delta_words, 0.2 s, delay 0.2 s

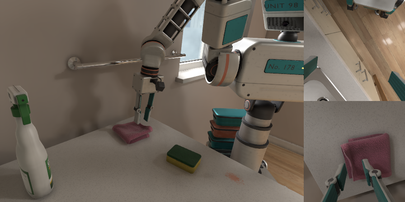R -21 333 636, -11 99 2, -77 -7 -63, 36. L 495 226 389, 0 100 0, 100 0 -1, 144. Camera 1309, 2 38 93, 100 -5 0

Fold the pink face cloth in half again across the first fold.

R left 5 up 24 away 9 tipaway 2 cw 1 open 14 L right 0
